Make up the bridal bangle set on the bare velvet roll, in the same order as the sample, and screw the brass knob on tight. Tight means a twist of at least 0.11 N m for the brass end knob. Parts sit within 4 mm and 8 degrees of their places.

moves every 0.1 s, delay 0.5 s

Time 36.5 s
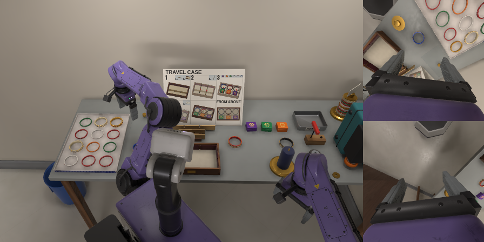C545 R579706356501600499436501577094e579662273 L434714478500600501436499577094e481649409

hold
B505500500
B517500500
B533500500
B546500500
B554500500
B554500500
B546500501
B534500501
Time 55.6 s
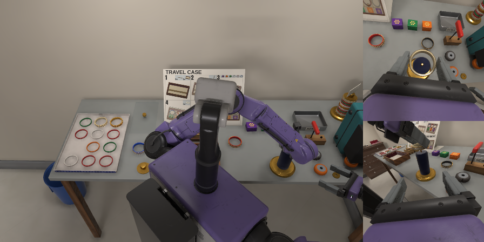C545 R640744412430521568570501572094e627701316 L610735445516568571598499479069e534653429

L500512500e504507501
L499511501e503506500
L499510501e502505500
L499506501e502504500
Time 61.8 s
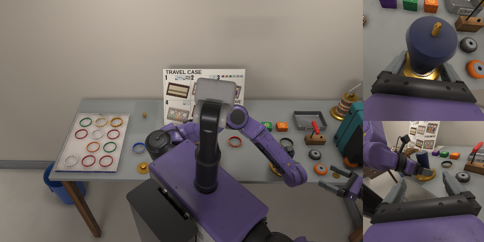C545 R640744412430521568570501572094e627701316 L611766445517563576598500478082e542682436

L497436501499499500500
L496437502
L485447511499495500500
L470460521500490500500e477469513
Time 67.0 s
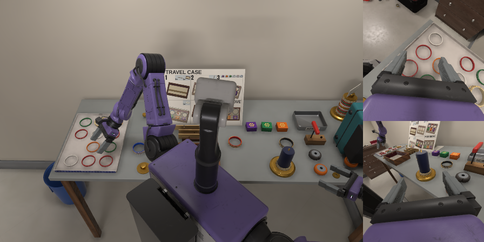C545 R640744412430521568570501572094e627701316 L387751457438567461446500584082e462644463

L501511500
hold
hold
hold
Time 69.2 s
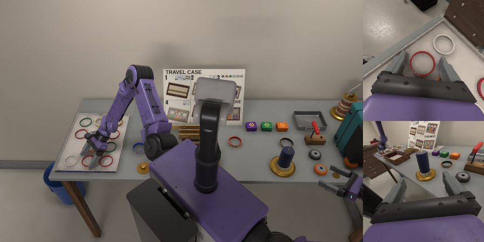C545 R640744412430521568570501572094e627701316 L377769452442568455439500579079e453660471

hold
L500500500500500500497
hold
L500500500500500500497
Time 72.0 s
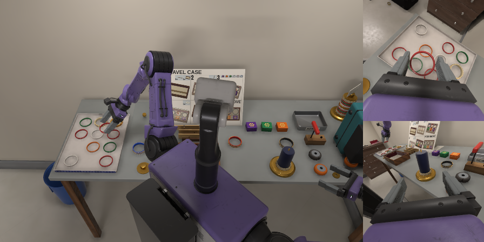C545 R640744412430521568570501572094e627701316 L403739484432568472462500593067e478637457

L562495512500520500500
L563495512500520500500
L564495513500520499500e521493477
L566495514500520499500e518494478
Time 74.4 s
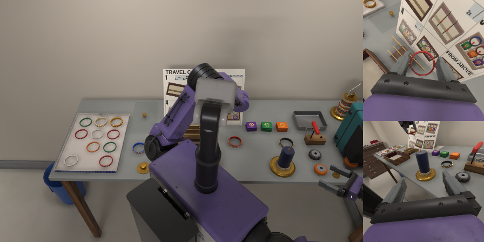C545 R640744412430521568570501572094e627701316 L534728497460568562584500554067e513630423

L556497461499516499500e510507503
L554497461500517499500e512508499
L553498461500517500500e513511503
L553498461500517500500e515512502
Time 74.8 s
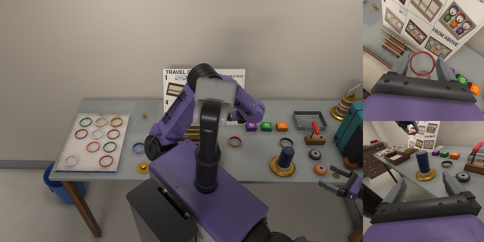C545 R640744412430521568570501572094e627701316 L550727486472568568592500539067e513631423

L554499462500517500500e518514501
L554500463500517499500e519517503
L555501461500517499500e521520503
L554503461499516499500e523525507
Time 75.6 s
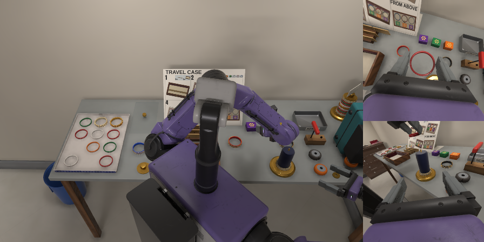C545 R640744412430521568570501571094e627701316 L588726460499568574600500501067e522638424

L507525497e511521510
L502518499e506513505
L501510500
hold
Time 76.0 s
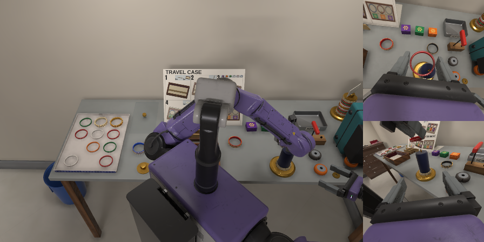C545 R640744412430521568570501571094e627701316 L607730446513568572598501482067e532650428

L500501500
hold
hold
L500500500
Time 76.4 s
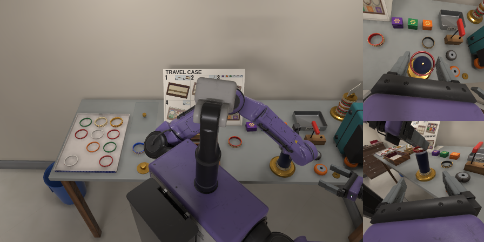C545 R640744413430521568570501571094e627701316 L610737445515568571598500479067e535655430

L501500500
L501502500
L501505499
L501507499e503506502
L501509499e504509505
L501509499e503510507
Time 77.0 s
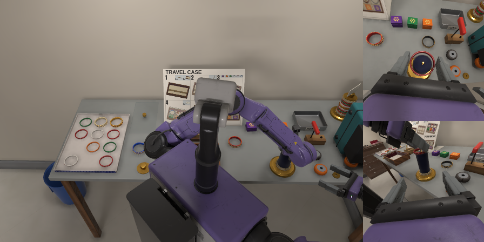C545 R640744412430521568570501572094e627701316 L610738445516568571598500479067e535656430

L500509500e503510507
L500508500e502508505
L500507499e502506503
L500505499
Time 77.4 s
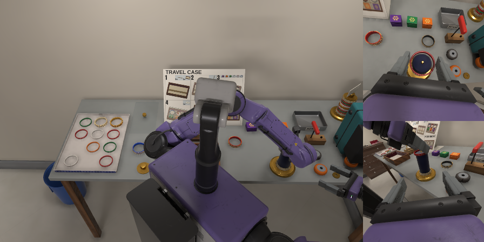C545 R640744412430521568570501572094e627701316 L610740444516568572598500479067e536657430

L500503500
hold
hold
hold
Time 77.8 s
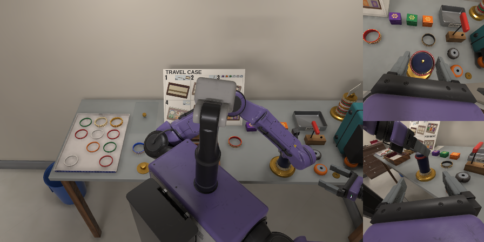C545 R640744413430521568570501572094e627701316 L610743444515568572598500479067e537660432

L499501500
L499502500
L499504500
L499507501
L499510501
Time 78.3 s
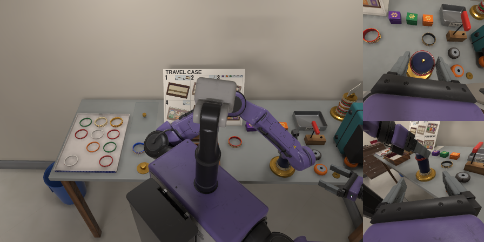C545 R640744412430521568570501572094e627701316 L610744444516568572598500479067e537661433

L500512500
L500514500
L500514500
L500514500e504511502
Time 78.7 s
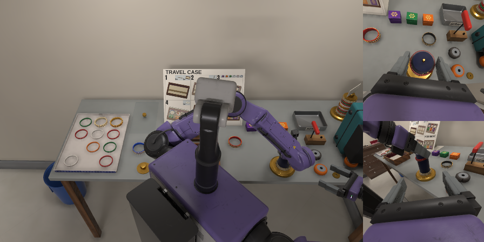C545 R640744412430521568570501572094e627701316 L610745444516568572598500479067e537661433

L500513499e503513506
L500513500e503514507
L500512500e503514506
L501513500e503513504
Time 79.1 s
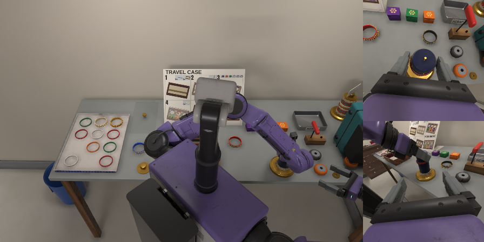C545 R640744412430521568570501572094e627701316 L610749445515568572598500479067e539664432

L501514500
L500514500
L498515500
L498513500e502509501
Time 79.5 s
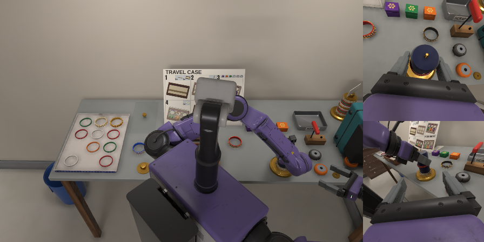C545 R640744412430521568570501571094e627701316 L610754445515568571598500479067e540668434

L499510500e501510504
L500507500e500511507
L500505501e500510507
L500503501
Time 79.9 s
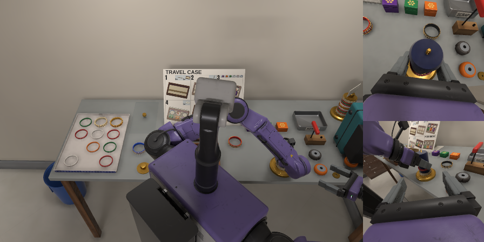C545 R640744412430521568570501571094e627701316 L610759445515568572598500479067e541672434

hold
hold
hold
L500500500500500500513
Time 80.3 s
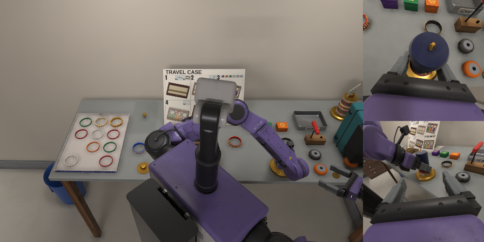C545 R640744412430521568570501571094e627701316 L610762445516568572598500479067e541675436

hold
hold
hold
hold
hold
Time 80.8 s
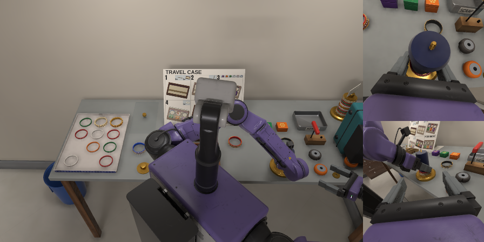C545 R640744412430521568570501572094e627701316 L610762445516568571598500479068e541676436

L500496500
L499490500
L499479500
L499469500
L498455499e489473505
L497443499e485467506
L495437501500499500500e482465507
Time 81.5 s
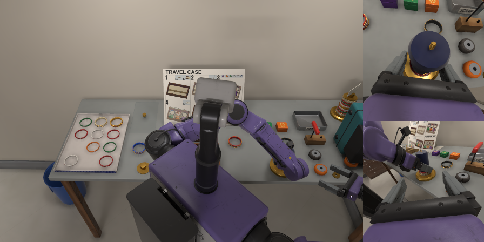C545 R640744412430521568570501572094e627701316 L610761445516568571598500479080e541675436

L490439505501497500500e481465505
L476455515501492501500e479469508
L462475526502487501500e478474511
L450493536502483501500e477479515
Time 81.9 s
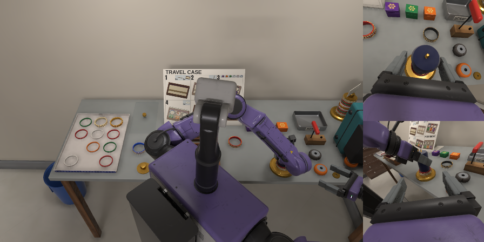C545 R640744412430520568570501572094e627701316 L610750444516568571598500479080e539669437

L445503541502482501500e477483517
L442508543502481501500e477486518
L442510543502481501500e478489517
L442511542503480501500e479491516
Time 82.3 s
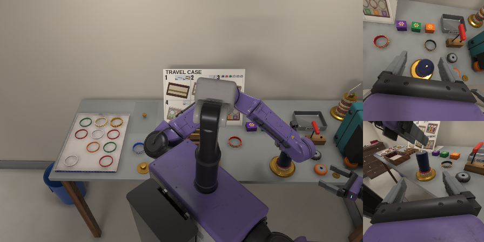C545 R640744412430520568570501572094e627701316 L605732447512568573599500483080e532658439

L443511541503480501500e479493516
L443510540503481501500e479494516
L442510539502481501500e478495516
L442509538502481501500e477495516
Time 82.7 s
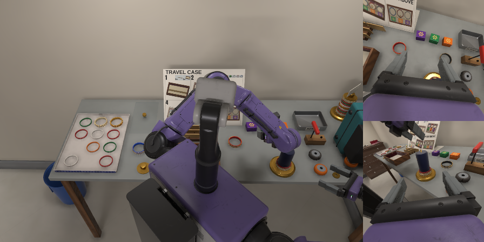C545 R640744412430520568570501572094e627701316 L584733462495566575600500506080e522650447

L442508537502481500500e477496515
L440508534502480500500e476496515
L436509529502480501500e474496514
L432508521501479501500e473495512
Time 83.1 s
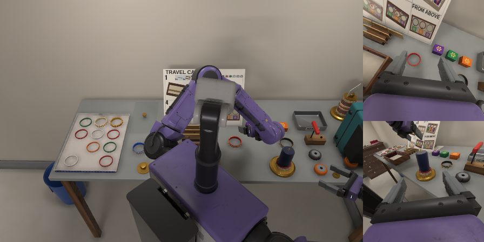C545 R640744412430520568570501572094e627701316 L565736476478563574596500528080e515648452

L430507514501479501500e471494510
L430506509500478500500e470493508
L431505507500478500500e469494508
L431504507500478501500e467495507
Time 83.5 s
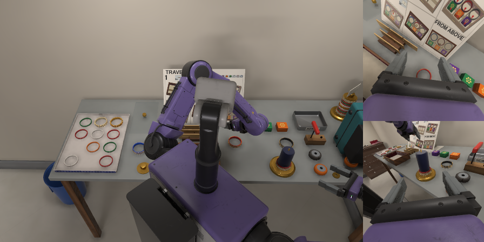C545 R640744412430520568570501572094e627701316 L545739487462562569588499548080e506646457

L431504506500478501500e466496507
L431506506500478501500e465498506
L431507506500478501500e464499506
L432507506500478501500e464501505
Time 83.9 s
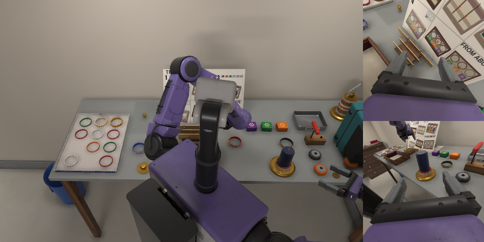C545 R640744412430520568570501572094e627701316 L522741491447562558573499568080e495644461

L432507506500478500500e463501504
L433506506500478500500e463502502
L433505506500478501500e463502500
L433504506500478501500e465503498
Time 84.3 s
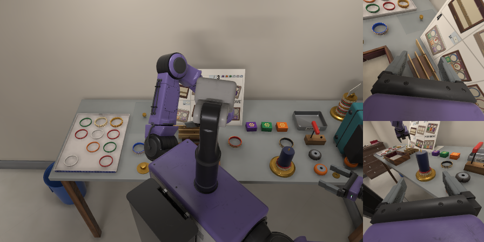C545 R640744412430520568570501572094e627701316 L502742493435562545557500582080e486643462

L434504505500478501500e474499495
L435503498500478500500e489490489
L435502490501478499500e504484485
L435502482501477499500e512481484
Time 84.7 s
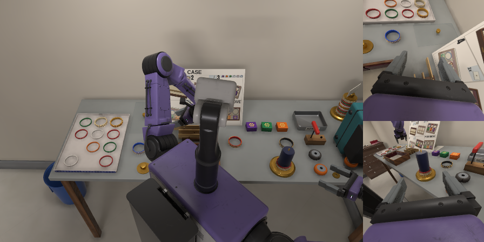C545 R640744412430520568570501572094e627701316 L476745495426562524531500595080e470643464

L435503477501477498500e516485488
L436504476501477498500e518490492
L436504477501477498500e517495497
L438505478501477498500e516502503
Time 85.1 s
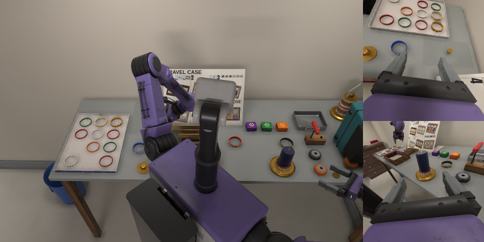C545 R640744413430521568570501572094e627701316 L454746495422562505506500600080e464641461

L439505479501477498500e512507509
L439505478501477498500e502511512
L439506479502478498500e493515515
L443514480502480498500e480521517
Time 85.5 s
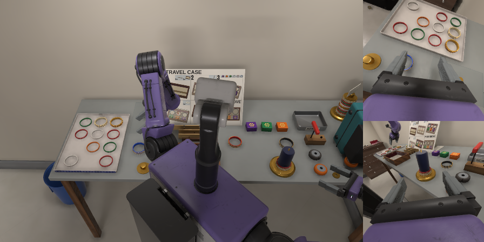C545 R640744412430521568570501572094e627701316 L433748486425564484479500598080e469637457

L451524483501482498500
L467532488500488499500
L483536493
L495530496500498500500
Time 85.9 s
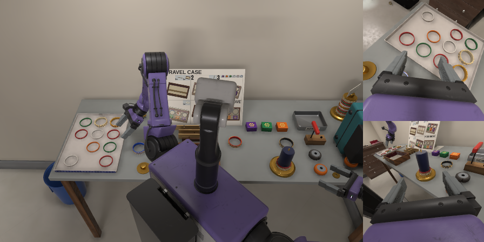C545 R640744412430521568570501571094e627701316 L415750480433566467456500590080e471639460

L500521498
L501511499501500500500
hold
hold
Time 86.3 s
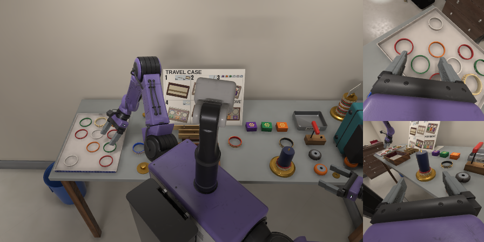C545 R640744412430521568570501572094e627701316 L399758474442568456439500580080e463647466

hold
hold
L500501500
L500503500
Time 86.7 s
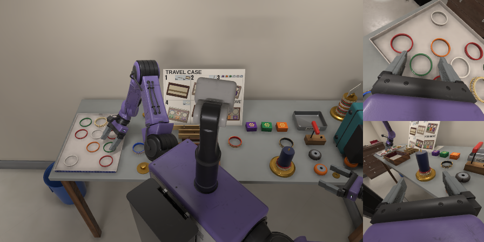C545 R640744412430521568570501572094e627701316 L399765474442568455439500579080e461654470

L501506500
L501508499
L501509499
L501509499
L501507499
hold
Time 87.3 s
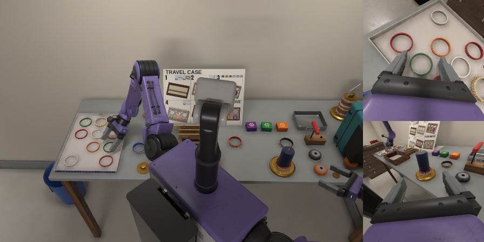C545 R640744412430521568570501572094e627701316 L399766474442568455439500579080e461655470

L500502500
hold
hold
hold
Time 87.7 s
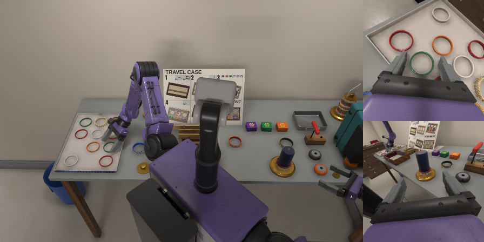C545 R640744412430521568570501572094e627701316 L399769473442568455439500579080e460657471

L500500500500500500497
L500500500500500500496
hold
L500500500500500500497
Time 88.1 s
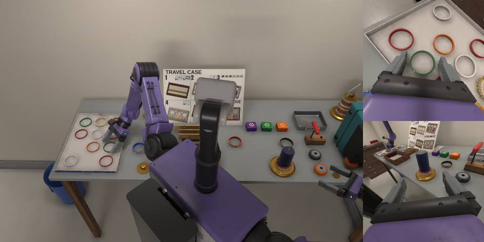C545 R640744412430521568570501572094e627701316 L400769473442568455439500579080e460657472

hold
L500500500500500500497
hold
L500500499500500500497
hold
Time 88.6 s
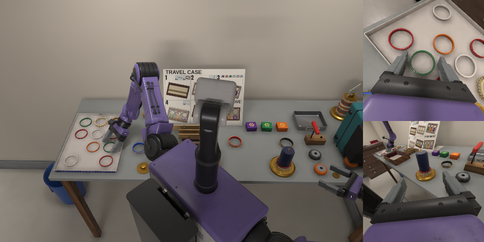C545 R640744412430521568570501572094e627701316 L400769473442568455439500579073e460657472

L500499500500500500497
L500499500
hold
hold
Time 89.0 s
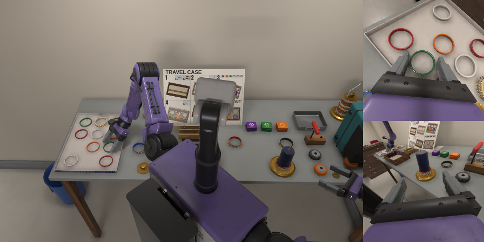C545 R640744412430521568570501572094e627701316 L400770473442568455439500579067e460657472

hold
L500496500
L501492500
L501483500
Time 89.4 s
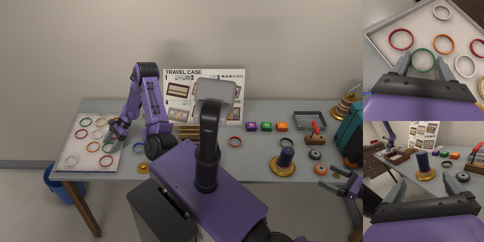C545 R640744412430521568570501572094e627701316 L400769473442568455439500579065e460657472

L502474499e504480489
L501461501e506471482
L502452504500502500500e511466478
L508448514500507500500e526468479
L516451525500513500500
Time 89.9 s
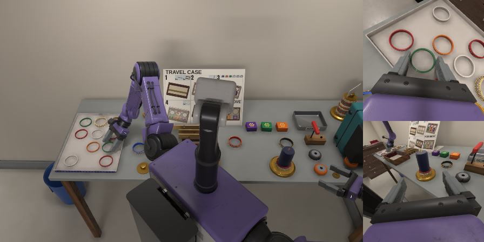C545 R640744413430521568570501572094e627701316 L400767473442568455439500579065e461655471

L522457536499518500500
L526464541499520500500
L530470541500522501500
L537475537500522501500
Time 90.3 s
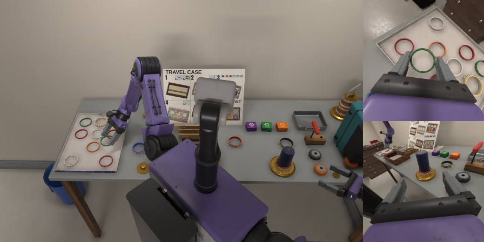C545 R640744412430521568570501572094e627701316 L401752475441569457441499581065e465645464

L547482529500522500500
L557489521500521500500e527487480
L562493516500521500500e527488479
L563494515500520500500
